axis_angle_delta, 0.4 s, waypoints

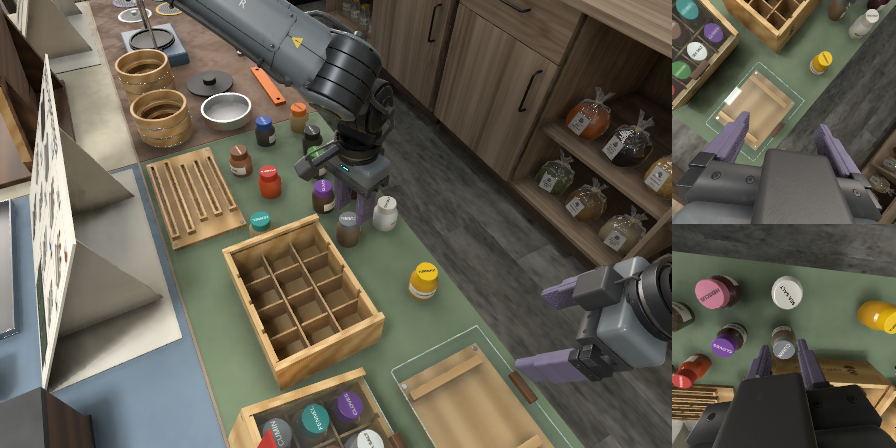R 243 -52 881, 0 0 -100, 48 88 0, 38. L 430 229 969, -11 -41 -91, -97 25 0, 94. Base. Camera 711 61 1415, -61 -19 -77, -31 95 1

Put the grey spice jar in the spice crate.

right position: -0.4 -0.1 -0.3; rotation: 0.00 -0.05 -1.00 0.1; gripper: 4.4
left position: 0.0 -0.1 0.0
base: 0.0 0.0 0.0
